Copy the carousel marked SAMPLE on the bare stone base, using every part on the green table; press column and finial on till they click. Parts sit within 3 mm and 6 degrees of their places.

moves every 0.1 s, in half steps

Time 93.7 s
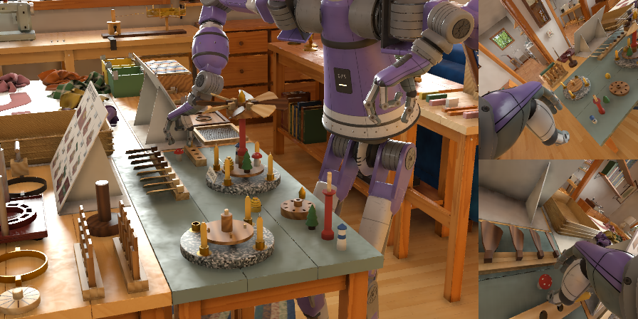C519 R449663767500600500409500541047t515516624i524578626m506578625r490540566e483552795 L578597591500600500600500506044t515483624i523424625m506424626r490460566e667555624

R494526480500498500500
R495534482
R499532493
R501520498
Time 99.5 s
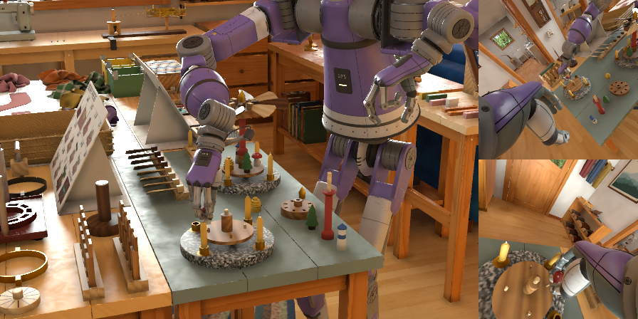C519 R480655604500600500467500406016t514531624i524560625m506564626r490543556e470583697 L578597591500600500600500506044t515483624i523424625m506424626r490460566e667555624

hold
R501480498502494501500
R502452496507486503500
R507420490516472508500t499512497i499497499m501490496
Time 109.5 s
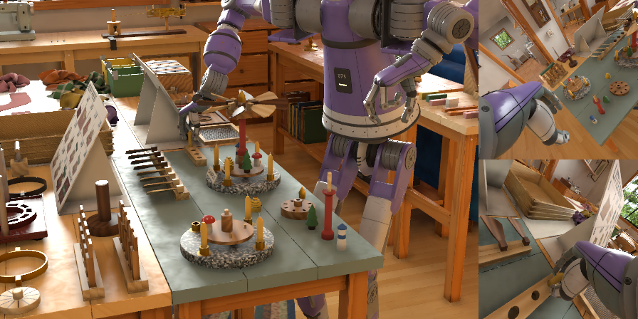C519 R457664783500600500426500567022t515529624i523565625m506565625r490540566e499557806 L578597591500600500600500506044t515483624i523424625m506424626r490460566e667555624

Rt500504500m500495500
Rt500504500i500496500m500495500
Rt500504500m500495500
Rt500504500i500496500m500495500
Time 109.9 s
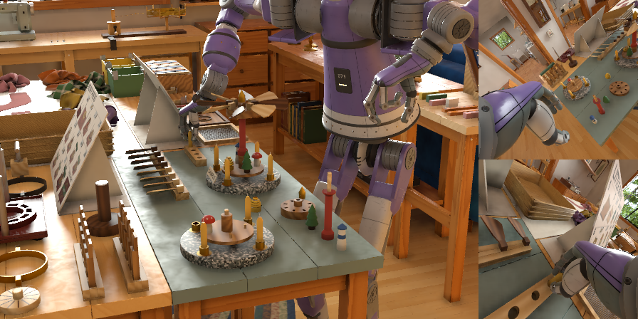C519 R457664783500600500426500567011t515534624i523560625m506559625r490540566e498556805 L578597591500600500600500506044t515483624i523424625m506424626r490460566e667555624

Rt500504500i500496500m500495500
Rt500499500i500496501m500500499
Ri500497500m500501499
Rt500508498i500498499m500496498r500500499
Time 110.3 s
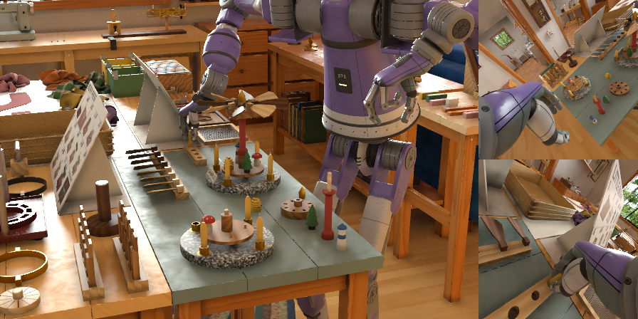C519 R457664783500600500426500567009t515533625i524557626m507558625r490540566e498556805 L578597591500600500600500506044t515483624i523424625m506424626r490460566e667555624

Rt501515496i499497498m499492498r500500497
Rt501514496m499493498
Rt501513496i499495498m499493497r500500497
Rt501512496r500500497
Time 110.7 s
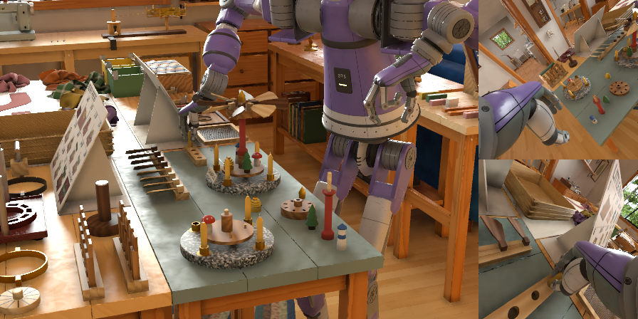C519 R457664783500600500426500567005t516537624i524558625m506556626r490540563e498556805 L578597591500600500600500506044t515483624i523424625m506424626r490460566e667555624

hold
Rr500500497
hold
R500498500t500511496r500501497
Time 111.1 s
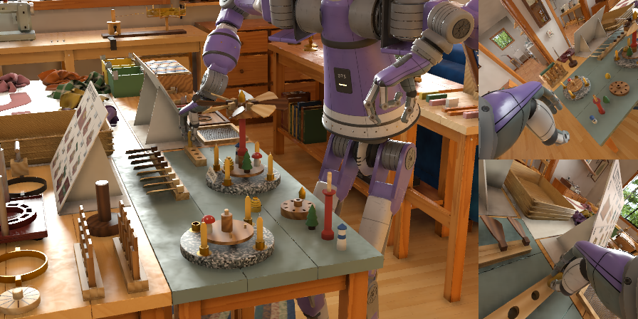C519 R457664783500600500426500567005t516537624i524557625m506556625r490540559e498557805 L578597591500600500600500506044t515483624i523424625m506424626r490460566e667555624

R500484500
R500470500
R500456496r500501498
R498448486
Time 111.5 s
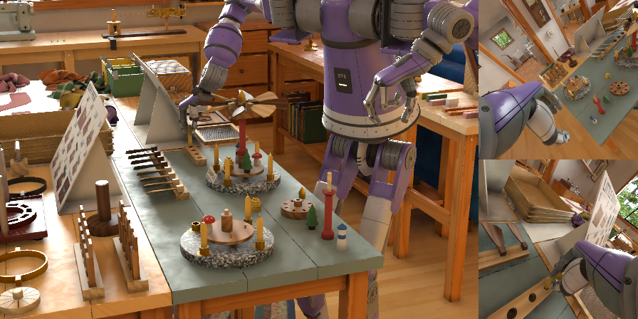C519 R457657782500600500426500567005t516537624i524557625m506556625r490542557e501554807 L578597591500600500600500506044t515483624i523424625m506424626r490460566e667555624

R491440454
R483436422t500513496i498494498m500492497r500501499
R476438394500498500500t500514495i498493497m500492496
R473446382t500516495i498492497m500491496e436528468
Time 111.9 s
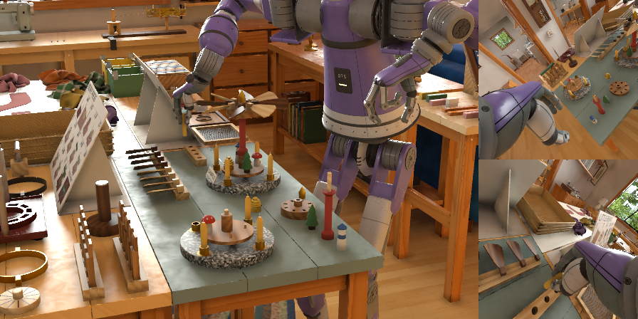C519 R453645766500600500425500567005t516537624i523557625m506555625r490543555e499552806 L578597591500600500600500506044t515483624i523424625m506424626r490460566e667555624

R474456375500494500500
R477460370500492500500t500516494
R485466370500490500500
R493470367500490500500
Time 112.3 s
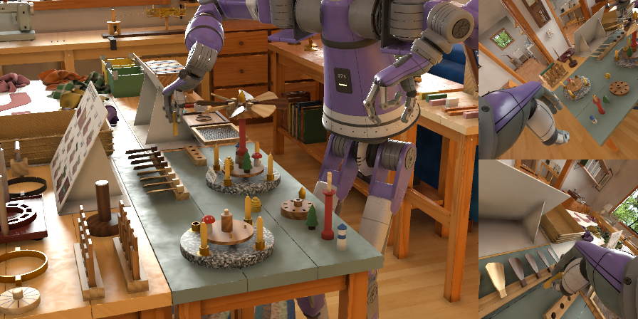C519 R449636738500600500422500562005t516537624i523557625m506555625r490543555e480558793 L578597591500600500600500506044t515483624i523424625m506424626r490460566e667555624

R504474367500490500500
R511478366500488500500
R520482366500486500500
R528486369501486498500e439502366
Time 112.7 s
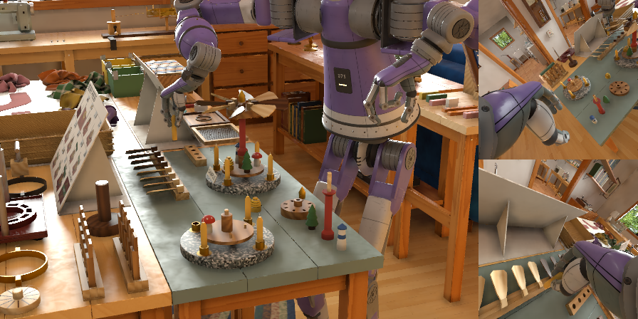C519 R452632711500600500417500555005t516537624i523557625m506555625r490543555e463561770 L578597591500600500600500506044t515483624i523424625m506424626r490460566e667555624

R535488368500486500500e449500357
R536492371500486500500e466502361
R540498371498486499500e481506361
R538500370498488499500
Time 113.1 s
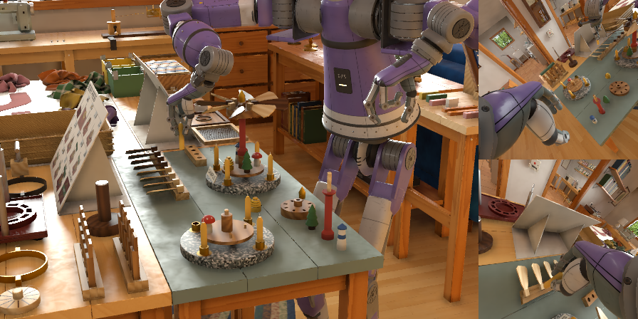C519 R460631683500600500412500547005t516537624i524557625m506555625r490543555e455561741 L578597591500600500600500506044t515483624i523424625m506424626r490460566e667555624

R535506368498488499500
R531510371500488500500
R528516368500486500500
R527522367498488499500e537514383
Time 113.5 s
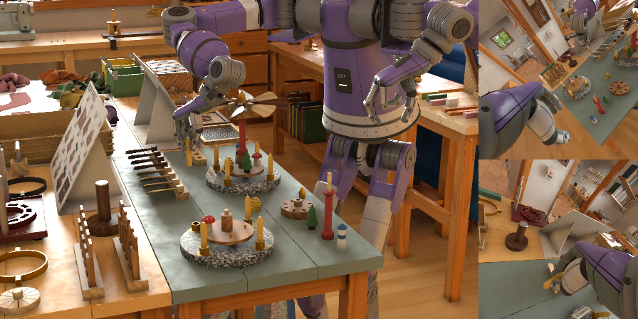C519 R467634656500600501408500539004t516537624i524557625m506555625r490543555e458565713 L578597591500600500600500506044t515483624i523424625m506424626r490460566e667555624

R520526371498490499500e546512391
R518532372497490501500e555518395
R515542377e565528402
R513554387497496501500e573536410
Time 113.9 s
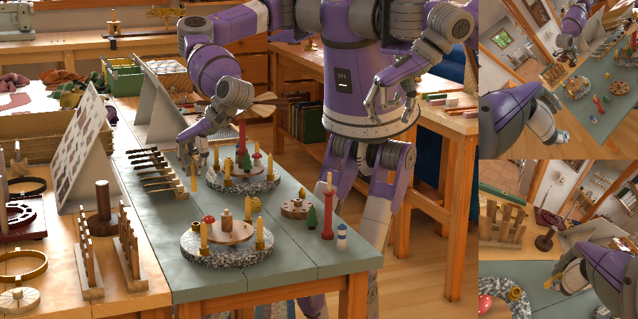C519 R471641629500600501406500534004t516537624i524557625m506555625r490543555e470569690 L578597591500600500600500506044t515483624i523424625m506424626r490460566e667555624

R507556413t499515495m499491495
R505558443
R499550473
R498540490
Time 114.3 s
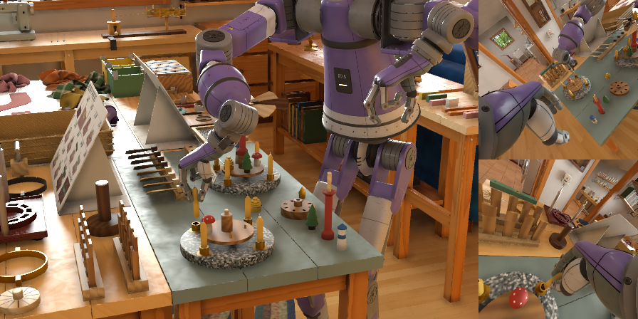C519 R472652618500600500406500534004t515537624i523557625m506555625r490543555e483576679 L578597591500600500600500506044t515483624i523424625m506424626r490460566e667555624

R496524500
hold
hold
hold
R498500499
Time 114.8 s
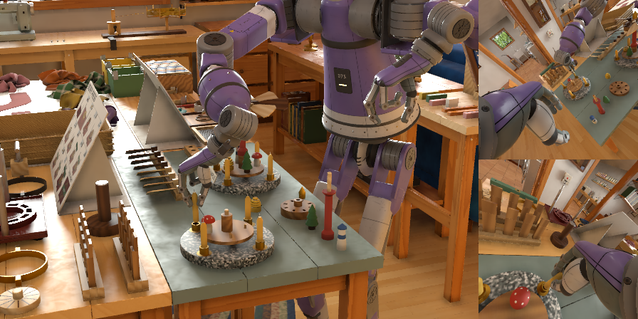C519 R472654618500600500406500533004t515537624i523557625m506555625r490543555e484578679 L578597591500600500600500506044t515483624i523424625m506424626r490460566e667555624

hold
hold
hold
R502502501502500501500
R502504501505500503500
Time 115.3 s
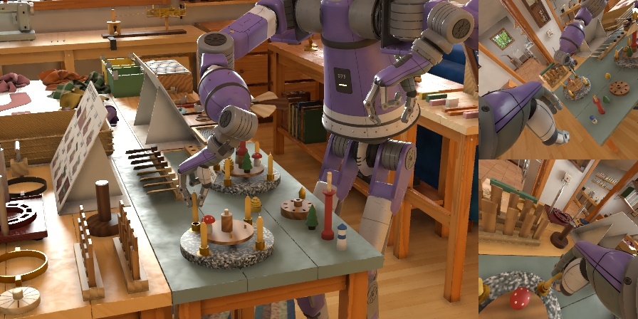C519 R472654618500600500406500533004t515537624i523557625m506555625r490543555e484578679 L578597591500600500600500506044t515483624i523424625m506424626r490460566e667555624

R503504499505500503500
R501506498
R500506500
R499506502
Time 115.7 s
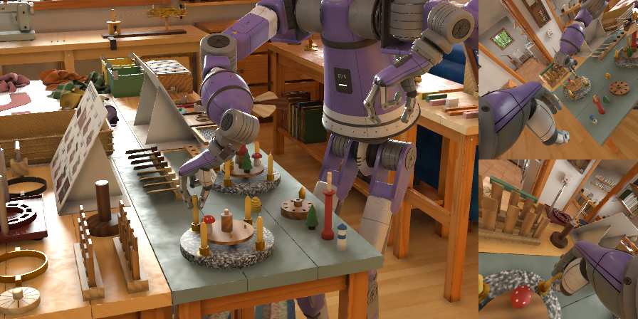C519 R472655618499600502406498533004t515537624i523557625m506555625r490543555e486579677 L578597591500600500600500506044t515483624i523424625m506424626r490460566e667555624

R500506500
R500506500
R500506500
R500508500
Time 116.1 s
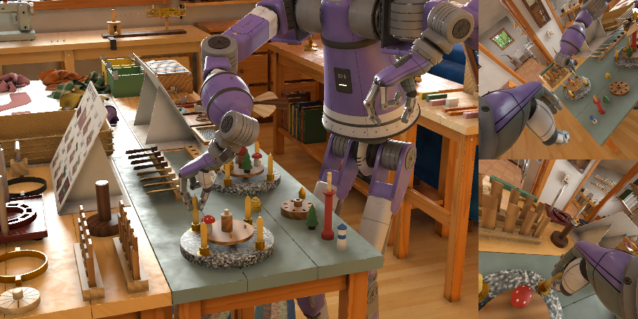C519 R472657618499600502406498534004t515537624i523557625m506555625r490543555e486580677 L578597591500600500600500506044t515483624i523424625m506424626r490460566e667555624

R500512500
R500512500
R500510500
R500510500
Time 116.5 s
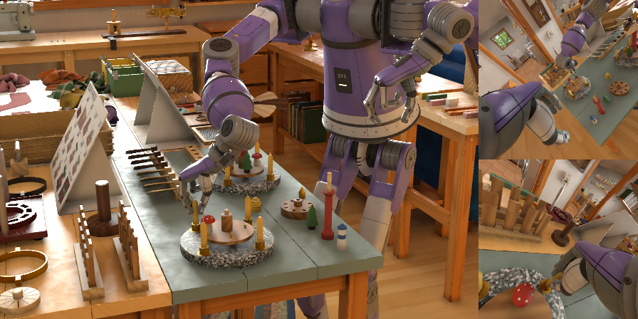C519 R472659618499600502406498534004t515537624i523557625m506555625r490543555e487581677 L578597591500600500600500506044t515483624i523424625m506424626r490460566e667555624

R500508500
R500506500
hold
R500500500
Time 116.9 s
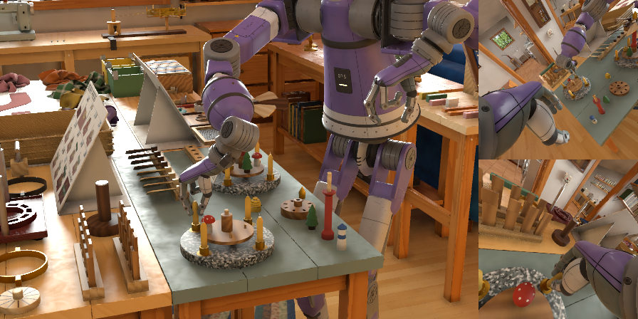C519 R472660618499600502406498533004t515537624i523557625m505555625r490543555e488582677 L578597591500600500600500506044t515483624i523424625m506424626r490460566e667555624

hold
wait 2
Rt498514495i498491497
hold
Rt499513496i498492497m500492496
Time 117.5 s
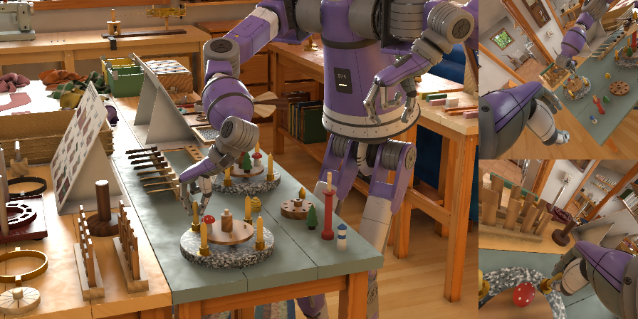C519 R472660618499600502406498533004t515537624i523557625m505555625r490543555e487582677 L578597591500600500600500506044t515483624i523424625m506424626r490460566e667555624

Rt500506498i499496498m500496498
Rt501500500i500501500m500501500
Rt500499500
Rt500499500i500502500m500502500
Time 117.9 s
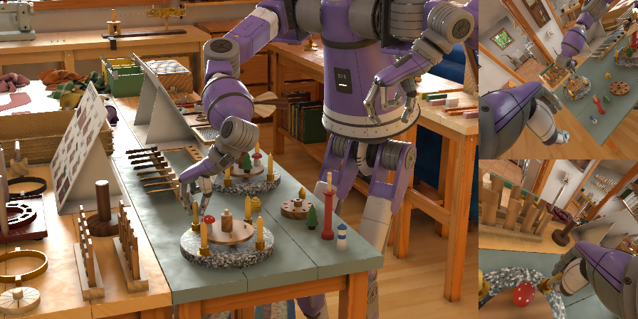C519 R472660618499600502406498533007t515535625i523559625m505556625r490543555e487582677 L578597591500600500600500506044t515483624i523424625m506424626r490460566e667555624

Rt500498500i500502500m500502500
Rt500496500i500504500m500504500
Rt500491500i500509500m500512500r500498505
R500494500t500493500i500507500m500510500r500499505 L497490503t500501500i500499500m500499499
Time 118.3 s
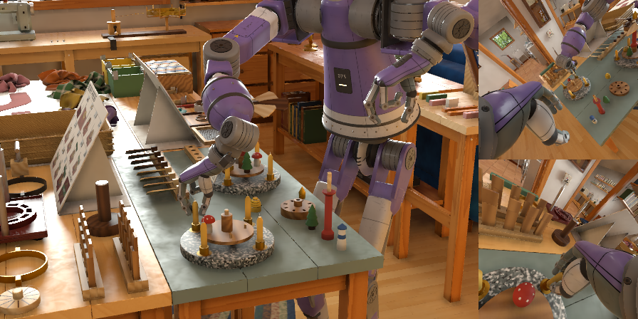C519 R472660618499600502406498533017t515531625i523563625m505561625r490542556e487582677 L578597591500600500600500506044t515483624i523424625m506424626r490460566e667555624

R500482500m501507500r500499505 L488472508
R500468500r500499506 L463470523500498500500m500499500
R500462500 L427490543500496500500
R498458499r500499504 L403518556500494500500
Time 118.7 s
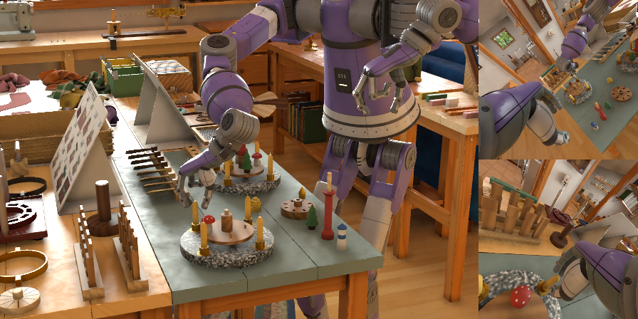C519 R472654618499600502406498533027t515526625i523568625m506568625r490540564e485579678 L570593595500600500600500507045t515483624i523423625m506423625r490460566e663555619

R498452499 L395542564500492500500
R497436501502494501500 L396556567500490500500
R495412502500480500500e460442519 L400564568500490500500
R490390502500464500500e447424533 L401570571499490502500e396526439
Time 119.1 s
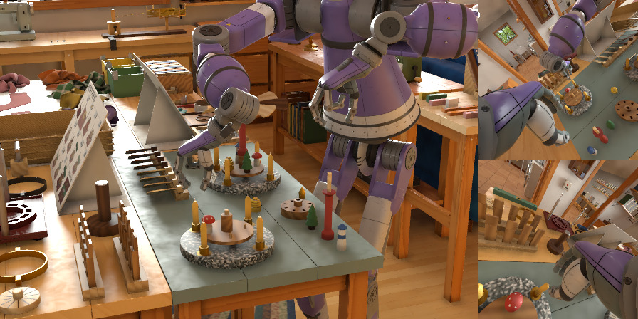C519 R472641618498600502404498528027t515526625i523568625m506568625r490540566e479571680 L549603609501600500599499514045t515483624i523423625m506423626r490460566e647558605

R485378504500452500500e443416546 L406574573499490502500
R482374505501442498500e445416556 L414578575499490502500
R480370504501434498500e448416569 L422586578499490502500
R480374506501430498500e456424576 L431588578499490502500
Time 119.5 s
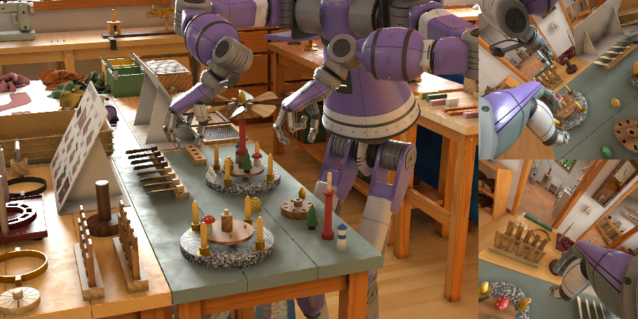C519 R468615619498600501401498487027t515526625i523568625m506568625r490540566e468554692 L530620624500600500598500521045t515483624i523423625m506423626r490460566e622567596

R476374509501428498500e460430585 L435588582500490500500
R470374513499424497500 L439588589500490500500
R461378517499422497500 L444588593500490500500
R448388527501422498500 L449590591497492501500
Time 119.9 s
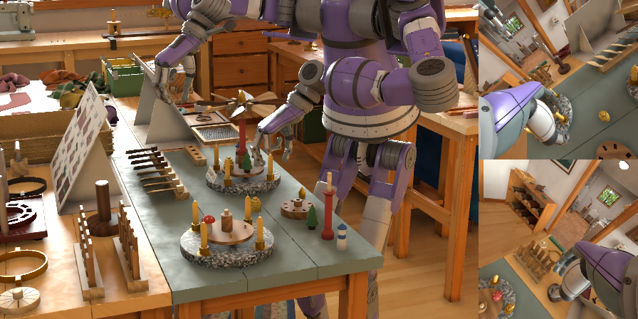C519 R462589622498600500422499438027t515526625i523568625m506568625r490540566e460542710 L517637642500600501596499528045t515483624i523423625m506423626r490460566e599584599

R431408539501424498500 L454596585497494501500
R416442553499426497500 L464596569500496500500e440574554
R403484565499430497500 L477586545e465554541
R402528569500434500500 L486572525e486538531
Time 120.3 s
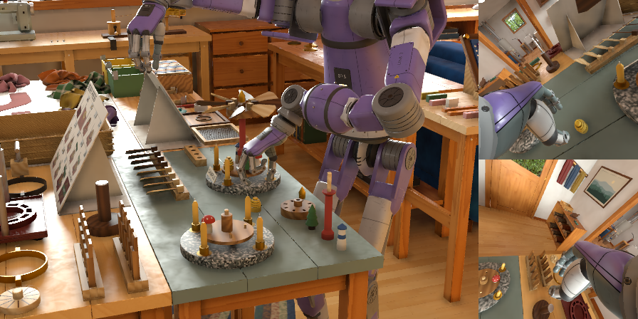C519 R446576632500600499465499407027t515526625i523568625m506568625r490540566e456543728 L510656657500600501595499531045t515483624i523423625m506423626r490460566e585600609

R416564558500442500500 L494552508e498524519
R433580544500450500500 L500536500
R455580530500462500500 L503518499
R475564517500474500500
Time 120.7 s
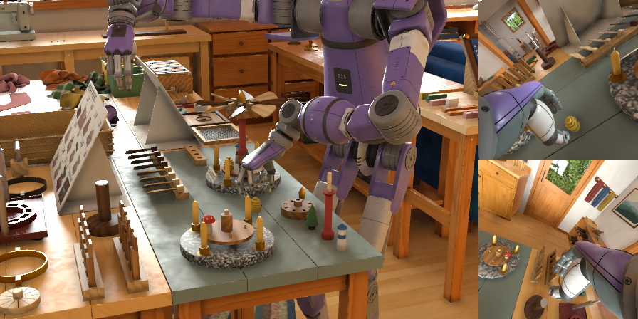C519 R432590642500600499500499400027t515526625i523568625m506568625r490540566e455553734 L509664658500600501595500531045t515483624i523423625m506423626r490460566e585603612

R488550508502488501500
R495532502e500506500
R500514500
hold
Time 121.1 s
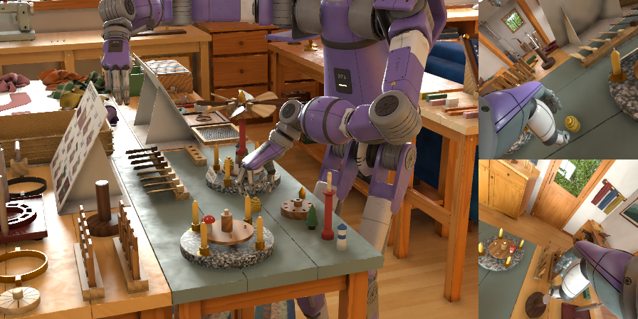C519 R430597643500600500505500400027t515526625i523568625m506568625r490540566e455555734 L509664658500600501595500531045t515483624i523423625m506423626r490460566e585603612

R500500500500498500500
hold
R500500500500500500500
hold
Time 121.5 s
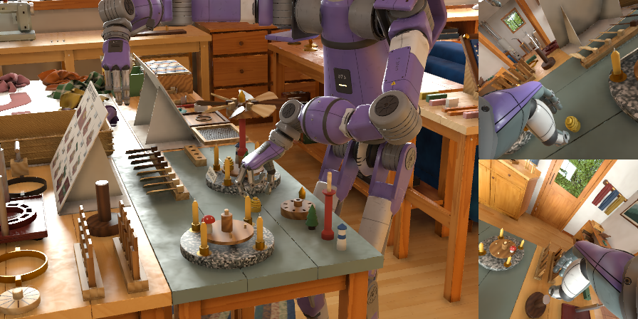C519 R430597643500600500506500400027t515526625i523568625m506568625r490540566e455555734 L509664658500600500595500531045t515483624i523423625m506423626r490460566e585603612

hold
L498512508
L498522514
L497532516
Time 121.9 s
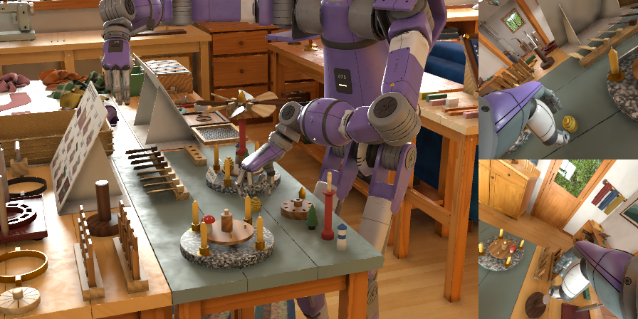C519 R430597643500600500505500400027t515526625i523568625m506568625r490540566e455555734 L509666659500600501595500530045t515483624i523423625m506423626r490460566e585605613

L498536510
L499532506
L501522503
L500512500
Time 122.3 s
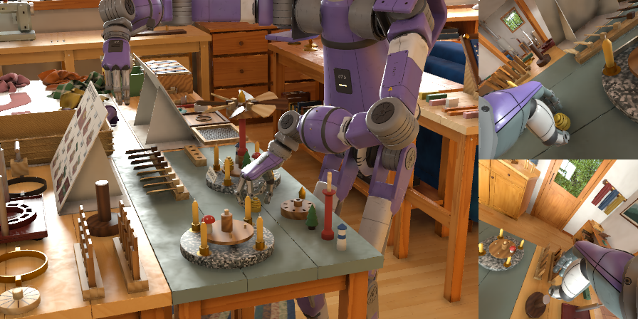C519 R430597643500600500505500400027t515526625i523568625m506568625r490540566e455555734 L508672661500600500595500531045t515483624i523423625m506423626r490460566e585608616

hold
hold
hold
L500500500500498500500t500494500i500506500m500506500e496496500
Lt500489500i500511500m500512500
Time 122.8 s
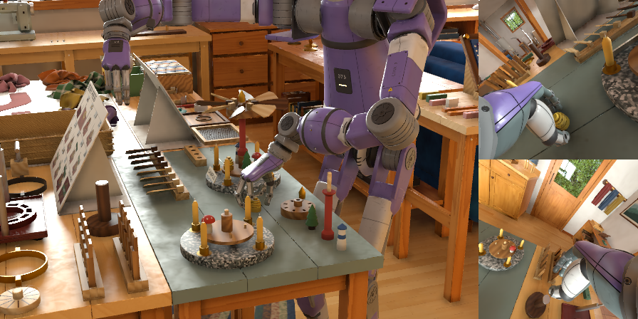C519 R430597643500600500505500400027t515526625i523568625m506568625r490540566e455555734 L508673661500600501595500531043t515482624i523424626m506424626r490460566e585608616

Lt500488500i500512500m500513500
R500502500 Lt500489500i500513500m500513500
Lt500492500m500503500
Lt500497498i500500499m500502498
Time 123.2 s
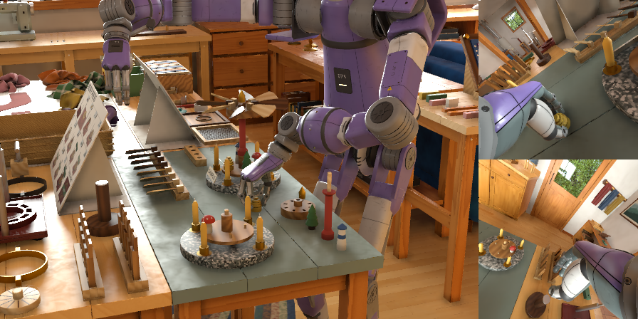C519 R430597643500600500505500400027t515526625i523568625m506568625r490540566e455555734 L508673661500600500595500531023t515474625i524436627m506436627r490460566e584608616

Lt501491497i499501498m500503497r500500498
Lt501492497i499501498r500500497
L500498500t501491498i499504499m500505498
L500484500r500500497
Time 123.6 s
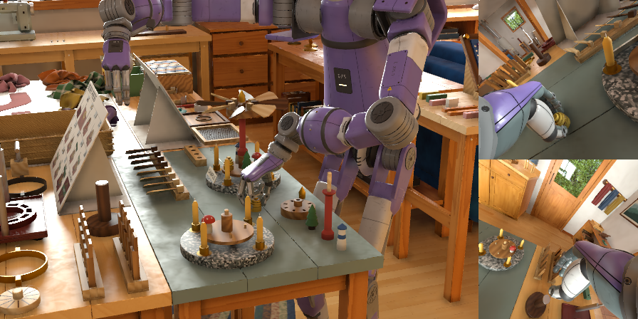C519 R430597643500600500505500400027t515526625i523568625m506568625r490540566e455555734 L508673661500600500595500531023t515473624i524435625m507435625r490460563e585608616

L500466496r500500497
L498446486
L494430471500498500500r500500497e498462471
L490416449500486500500e499454464
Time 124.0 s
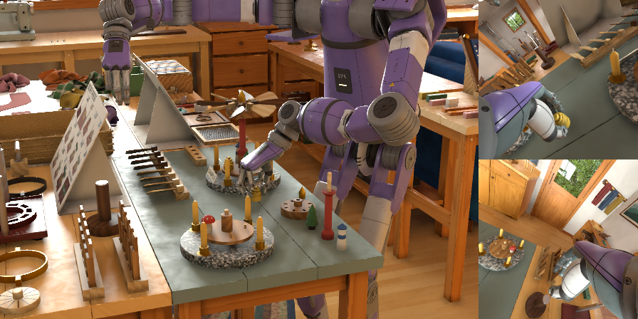C519 R430597643500600499505499400027t515526625i523568625m506568625r490540566e455555734 L508663658500600500595500532023t515473624i524435625m507435625r490460560e585603612

L488408426498472499500e501452465
L486412412500456500500r500499498e498460475
L482422397500442500500t500490498i499505499m499506498e493468481
L478452386501434498500t501489497i499506498m499507498e491480491
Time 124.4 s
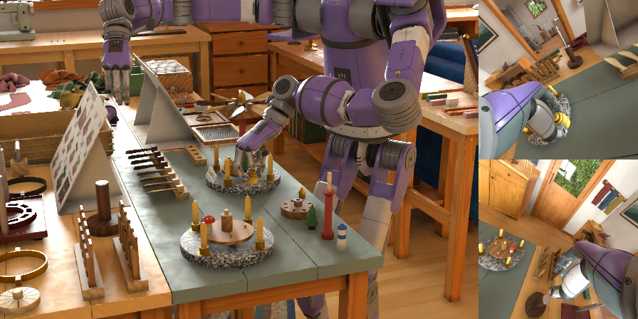C519 R430597643500600499505499400027t515526625i523568625m506568625r490540566e455555734 L505645641499600500582500558023t515473624i524435625m506435625r490459557e585595607

L478480375501430498500t501488497r500499499e487490499
L483514380498434499500e489502504
L489542387498440499500r500499499e491512509
L492558417497454501500r499499499e491520515
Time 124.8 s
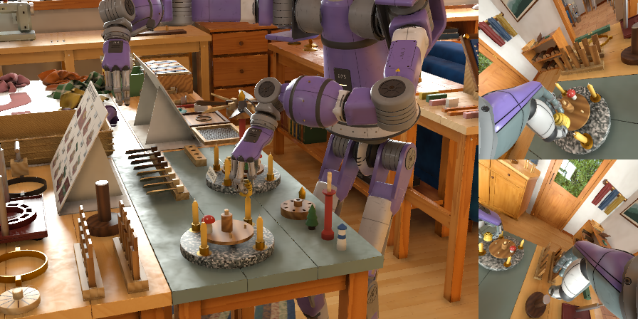C519 R430597643500600500505500400027t515526625i523568625m506568625r490540566e455555734 L501646616500600501546499589022t515473624i523436625m506436625r490458556e583594607

L497562450497470501500
L499558478498484499500
L500540496
L500522500499498502500t500490498i500504499m500505498
